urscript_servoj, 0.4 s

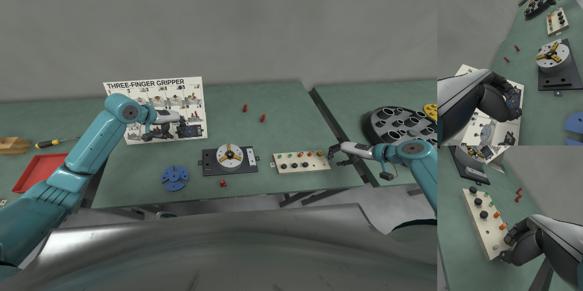R joints -15 51 21 80 85 -62 -61, 337 -533 81, 1 0 -100, 86 50 0, 21, tips 16 29 124, 24 65 125, 7 65 125. L joints 32 31 -34 104 50 -74 -11, 466 139 173, 0 0 -100, -65 76 0, 30, tips 15 -24 124, 24 -69 126, 6 -69 126. Torso joints 458. Base. Camera 96 -6 651, 53 -4 -85, -8 -100 0
servoj([-0.2645, 0.8835, 0.3626, 1.4018, 1.4914, -1.0768, -1.0669]) # right
rq_move(198) # right
set_thumb([0.016, 0.029, 0.124]) # right
set_index([0.024, 0.065, 0.125]) # right
set_middle([0.007, 0.065, 0.125]) # right
servoj([0.5632, 0.5357, -0.5859, 1.8217, 0.8742, -1.2942, -0.1847]) # left
rq_move(175) # left
set_thumb([0.015, -0.024, 0.124]) # left
set_index([0.024, -0.069, 0.126]) # left
set_middle([0.006, -0.069, 0.126]) # left
set_torso([0.458])
set_base([0.000, 0.000, 0.0000])

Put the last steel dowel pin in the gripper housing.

servoj([-0.2419, 0.8778, 0.3392, 1.3846, 1.4789, -1.0671, -1.0716]) # right
rq_move(199) # right
set_thumb([0.015, 0.029, 0.124]) # right
rq_move(176) # left
set_thumb([0.016, -0.024, 0.124]) # left
